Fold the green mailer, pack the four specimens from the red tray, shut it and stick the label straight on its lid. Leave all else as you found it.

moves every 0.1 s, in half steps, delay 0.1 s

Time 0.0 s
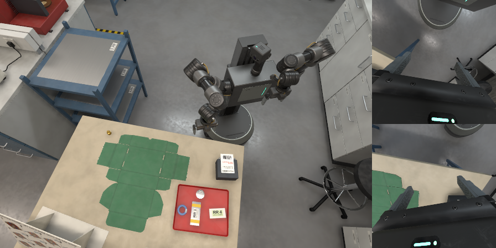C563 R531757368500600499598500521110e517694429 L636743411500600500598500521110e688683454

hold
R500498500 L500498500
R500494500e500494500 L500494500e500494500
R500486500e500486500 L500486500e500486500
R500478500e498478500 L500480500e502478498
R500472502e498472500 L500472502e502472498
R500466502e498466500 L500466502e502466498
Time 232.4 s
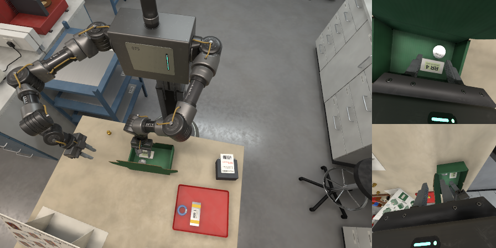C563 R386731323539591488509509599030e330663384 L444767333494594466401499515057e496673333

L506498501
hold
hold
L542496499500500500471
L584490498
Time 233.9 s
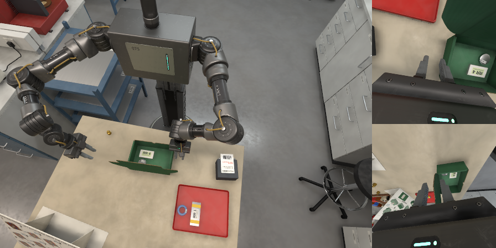C563 R387731323539591488509509599030e330663384 L497763327495594466401500515028e549666327

L584514442498500500500
L562518426
L536522411498500500500
L515520402496500500500
L500520395
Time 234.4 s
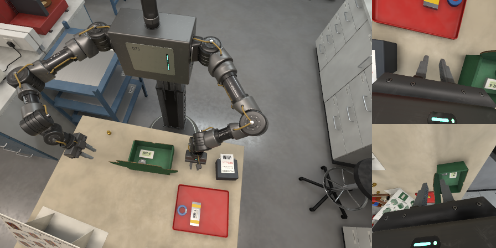C563 R387731323539591488509509599030e330663384 L517768309495593465401500515028e571666335

L494522394496500500500e466510488
L486526395e452514482
L478528398e439520481
L464530403e425530481
L453530409e411534482
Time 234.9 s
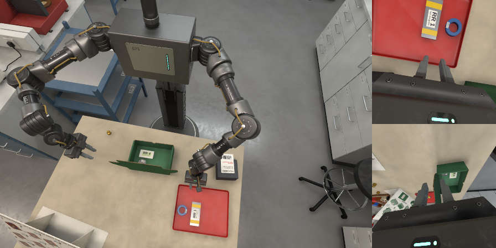C563 R387731323539591489509508599030e330663384 L515774285494593463401500515028e563669331

L454540415e404542487
L460542420
L470542433
L478538450
L489524473
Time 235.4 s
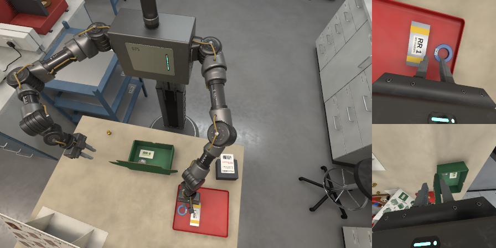C563 R386731323539591488509509599030e330663384 L506783264494593463401500515028e540680329

L495510491
hold
hold
hold
hold
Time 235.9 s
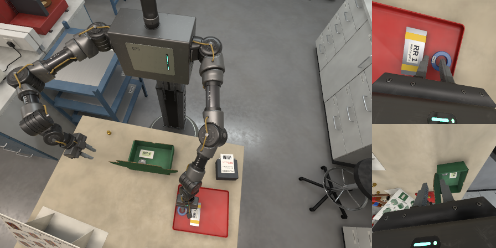C563 R387731323539591488509509599030e330663384 L504786260494593463401500515028e533684330

L498510498
L498516496
L498518498
L500514498
L500512500
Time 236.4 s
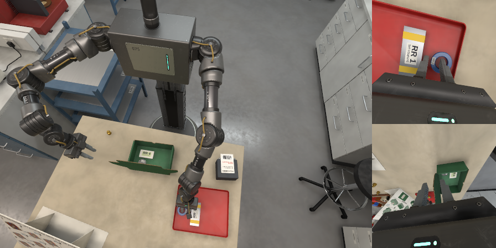C563 R387731323539591488509509599030e330663384 L504789260494593463401500515028e530687331

L500510500
L500506500
hold
hold
L500500500498500500495
hold
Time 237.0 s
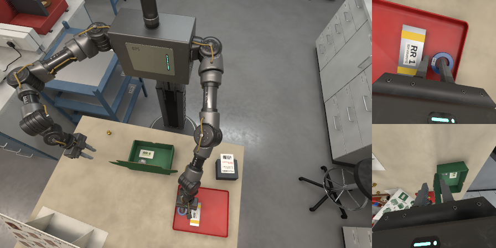C563 R387731323539591488509509599030e330663384 L504791260494593463401500515028e529689331

L500500500500500500495
L500500500500500500495
L500500502500500500495
L500500502500500500495
hold
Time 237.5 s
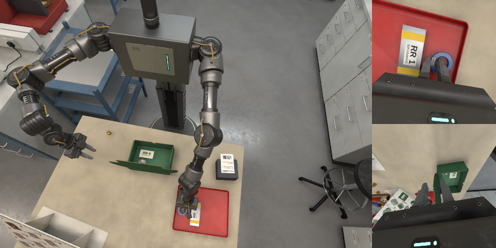C563 R387731323539591488509509599030e330663384 L504791260494592462401500515017e529689331

L500500500500500500495
hold
L500500500500500500504
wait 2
L506466517
L512432535e597436483
L525424561e622430490
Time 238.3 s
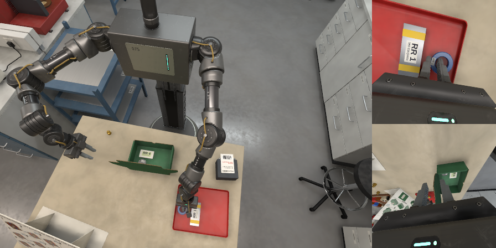C563 R386731323540591489509508599030e330663384 L505787262495592462401501515016e532687331

L534442585
L540456600
L538460600
L534462601
L528464601
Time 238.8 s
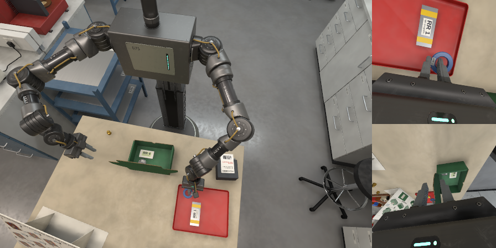C563 R387731323539591489509509599030e330663384 L513774283494592462401500515016e560674331

L520468604e556476518
L515472607e544480515
L505476610e529488511
L495478609e511494505
L472482604e476500487
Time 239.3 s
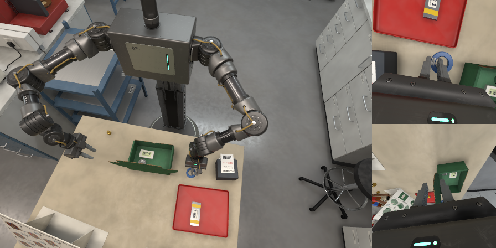C563 R387731323539591488509509599030e330663384 L516767309494592462401500515016e573669336

L448484593e436504471
L424490571e395508460
L404494554e366506455
L394498539e346498462
L392496527e350494473
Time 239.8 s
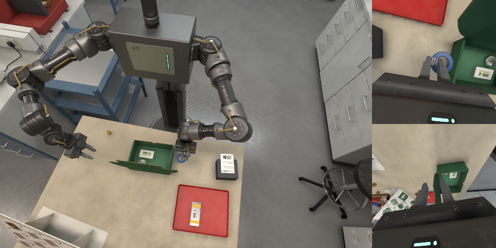C563 R387731323539591489509509599030e330662384 L499764328494592462401500515016e556670330

L395498516e366498488
L394502510e381506498
L392506503e392508505
L391512497e401512512
L396524490e415522516
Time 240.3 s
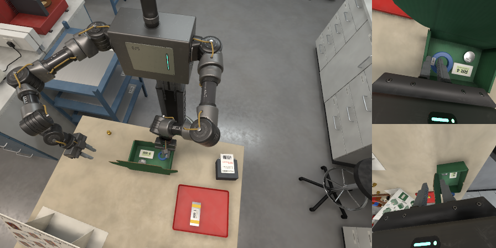C563 R387731323539591488509509599030e330663384 L470765330495593463401500515016e518671327

L408542485e430534520
L430566484e456558523
L456582483e479568525
L480582484
L494570485
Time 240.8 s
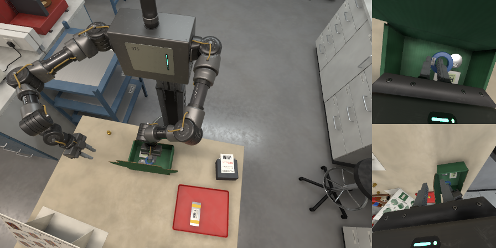C563 R386731323539591488509509599030e330663384 L454779327495593463401501515016e507681332

L501552490
L501536494
L502524498
L504518500
hold
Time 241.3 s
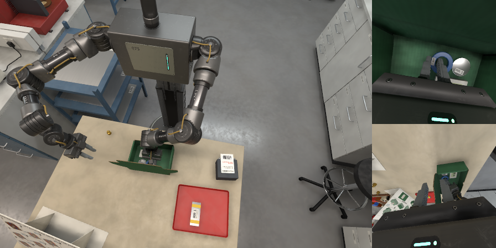C563 R386731323539591488509509599030e330663384 L453790325495593463401500515016e506689335

L502502500
hold
L500500500
hold
L500500500500500500515
L500500500500500500509
hold
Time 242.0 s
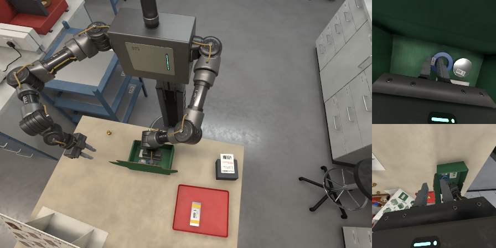C563 R387731323539591488509509599030e330663384 L454791325494593463401500515016e507690335

hold
L502494500
L502482502
L502462504
L505444507
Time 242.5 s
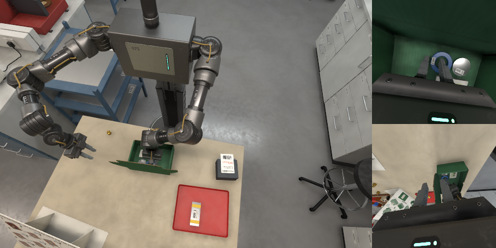C563 R387731323539591488509509599030e330663384 L454789325494593463401500515025e507689335

L512430513
L525418521e516446478
L527426521e514450480
L518458512
L507488505
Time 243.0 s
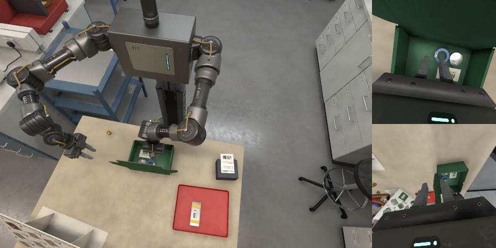C563 R387731323539591488509509599030e330662384 L458771329494592462401500515025e510678330

hold
hold
L535480506500500500538e521470488
L574460511e546444477
L604458508e574446475
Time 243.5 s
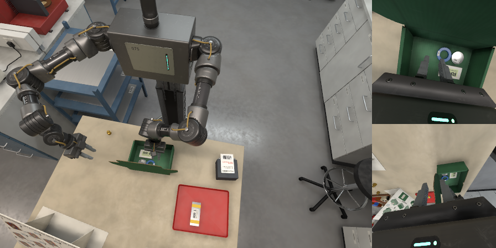C563 R386731323540591489509508599030e330663384 L462768330494592462401500515027e511676329

L613474503e592468481
L614486497e609482489
L612492491e621490498
L609498485e636502508
L610506477
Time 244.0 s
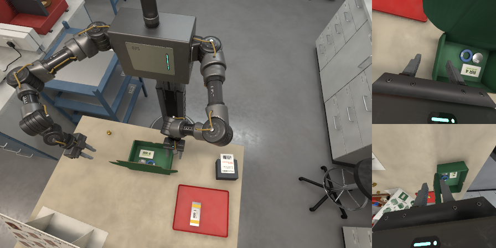C563 R387731323539591488509509599030e330662384 L489763329494592462401500515063e535667326

L605508466
L599508454
L590510439
L576514425
L554518409500498500500e553494524
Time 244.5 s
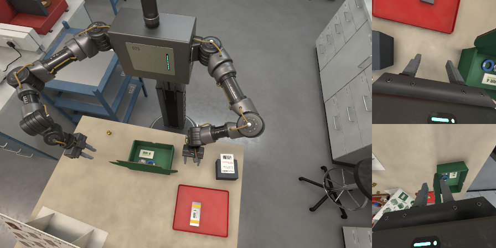C563 R387731323539591488509509599030e330663384 L514765318494593463401500515063e569668334

L531520400e515496506
L516520395500498500500
L510522394500498500500
L502524395
L495526392498498500500
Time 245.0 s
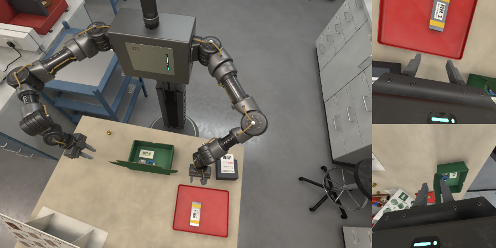C563 R387731323539591488509509599030e330663384 L521771293495593463401500513063e573669336

L494530394
L494532394
L488534401
L486536411
L485540427
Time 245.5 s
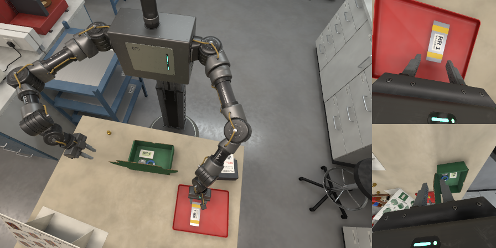C563 R387731323539591488509509599030e330663384 L520779267495593463401500513063e558676331

L490542447
L492538467
L494534485
L497528494
L498524498
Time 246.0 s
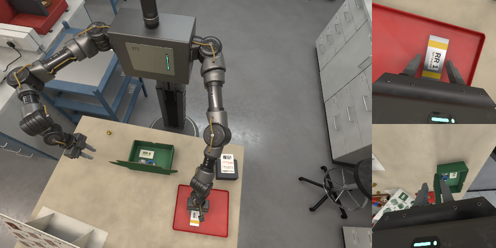C563 R387731323539591488509509599030e330663384 L518788256495593462401500513063e538687331

hold
L498506500
hold
hold
hold
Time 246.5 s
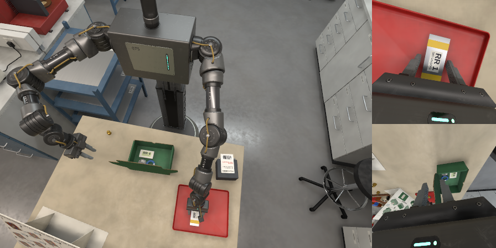C563 R387731323539591488509509599030e330663384 L518791256495592462401500513063e534691332

L498500500500500502460
L498500498500500502460
L498502498500500500460
L498500498500500500460
L500500500500500500490
L500500500500500500490
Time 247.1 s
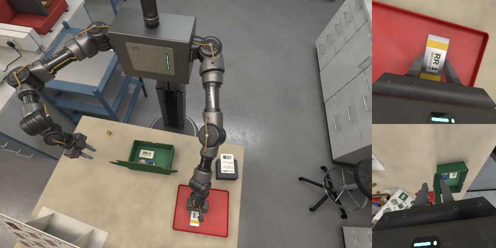C563 R387731323539591488509509599030e330663384 L518791256495592462401499513050e533691333

L500500500500500498490
hold
hold
hold
hold
L500492500
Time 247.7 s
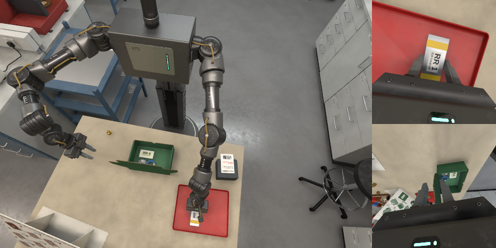C563 R387731323539591488509509599030e330663384 L518791256495592462401500513050e533691332

L500480502
L501458512
L503440528
L508434553e600426490
L513442577500500502500e601434500
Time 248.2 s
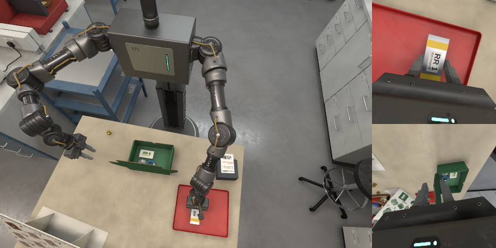C563 R387731323539591489509508599030e330663384 L518783259496592462401501513050e543684330

L513452591e598448511
L511458595e586460516
L507462596500502500500e575466517
L505464596502504500500e563472519
L501470597e552478518
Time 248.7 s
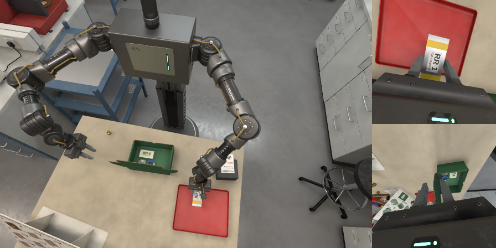C563 R387731323539591489509508599030e330663384 L520772282495592462401500513050e566671333

L499472597500502502500e540482517
L498476601500502500500
L496478603
L490480602
L481482599
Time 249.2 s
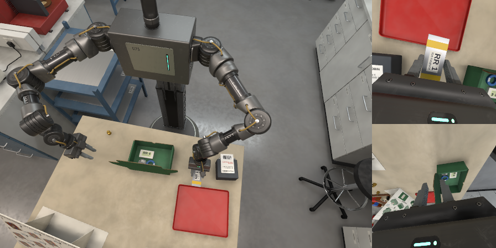C563 R387731323539591489509508599030e330663384 L520766306494592462401500515050e576667337

L464484589
L445488577e434502468
L425490561e400502457
L411494545e378504458
L401496534e369506461
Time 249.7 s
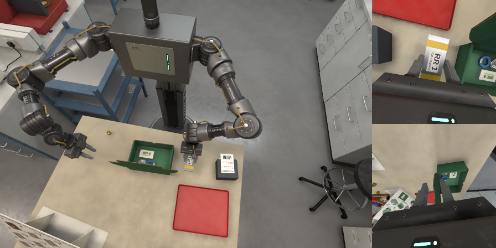C563 R387731323539591488509509599030e330663384 L508763325494592462401500515050e566668332

L399498528e366506471
L400500524e371506481
L400500520e376504490
L401506518e373492497
L403512515e382492504
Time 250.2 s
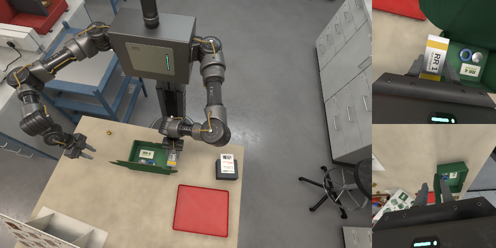C563 R387731323539591489509508599030e330663384 L483764331495593463401500515050e534670326

L415532510e409516513
L430552506
L459572497
L483580492
L499574490
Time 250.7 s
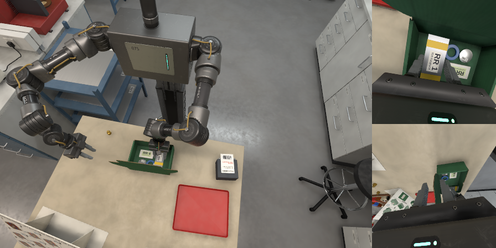C563 R386731323539591488509509599030e330663384 L465776332495593463401501515050e513676329

L503560492
L503544494
L504532498
L502520500
L502514502
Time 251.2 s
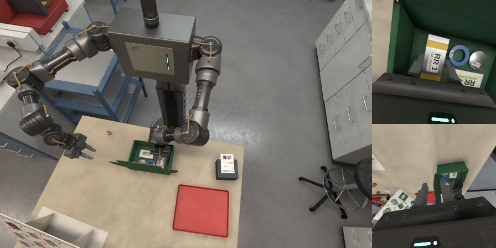C563 R386731323539591488509509599030e330663384 L465789330495593463401500515050e514686332

L502506502
hold
hold
R502500500494486503500 L500500500500500500515
R504500500488472503500 L500500500500500500507
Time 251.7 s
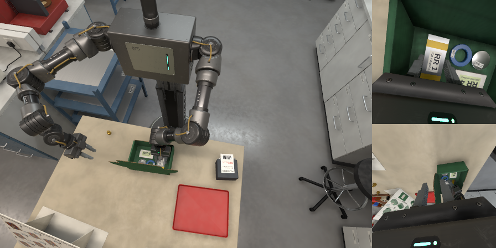C563 R387731323539591489509509599030e330663384 L465791330494592462401500515050e514688333

R506498499487464506500
R508498499487462506500 L502498502
R508500497487462506500 L500482504
R506502497487464506500 L501460510
R506500497486464504500 L500434516
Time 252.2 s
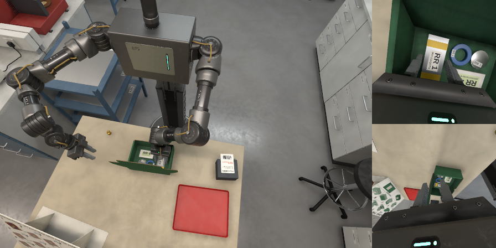C563 R388731322539592490477520595030e331661382 L465789330494592462401500515057e514687332

R506500499486464504500 L498416520
R508500499487464506500 L502402520
R508498499487466506500 L508402519e476412483
R504498498492478503500 L510432513e474424487
hold
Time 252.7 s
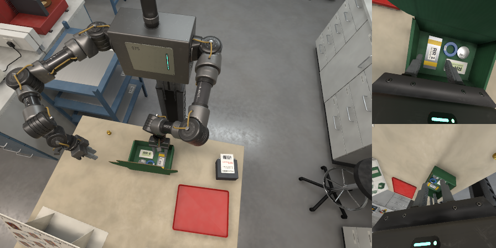C563 R390731322538592491449529581030e332660380 L466767335494592462401499515057e512674329

R500502500500498500500
hold
hold
R502498502494486503500 L510478499504510498471
R504498500488472503500 L518456500506520497500
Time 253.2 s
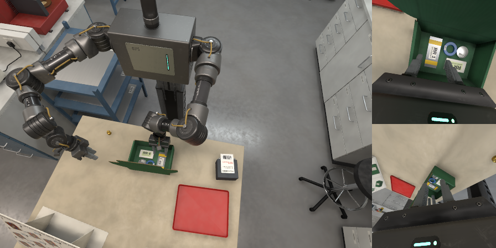C563 R390731322538592492447529580030e333660380 L467766335494593463401500516057e510669328

R508498499487464506500 L524444497505524495500
R510498499487464506500 L524446495505524495500
R508498497486462504500e507484489 L523448493507526495500
R506500497488462503500 L521450491507526495500
R506500497488462503500 L519454492507524495500
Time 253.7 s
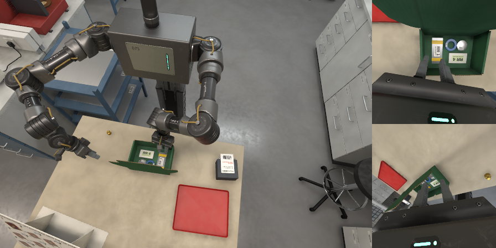C563 R391731322537593493424534556030e334658378 L472752334491595469407502536028e521658325

R508502497488464503500 L519460490507524495500
R507500495486464504500 L519466490507524495500
R508500497488464501500 L521470489505524495500
R508500497488462501500 L521474488506526497500
R510502497488462503500 L520476486506526499500
